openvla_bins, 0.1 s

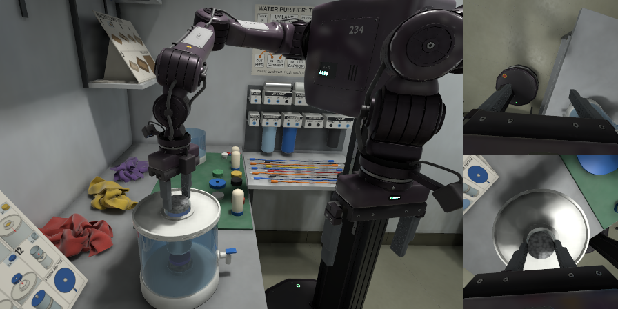R -126 101 609, -3 93 37, 54 -29 79, 50. L 201 145 400, -3 93 37, -98 4 -19, 110. Base. Camera 1322, 3 -93 -36

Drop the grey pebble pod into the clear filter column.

128 128 128 128 128 128 142 128 128 128 128 128 128 255 128 128 128
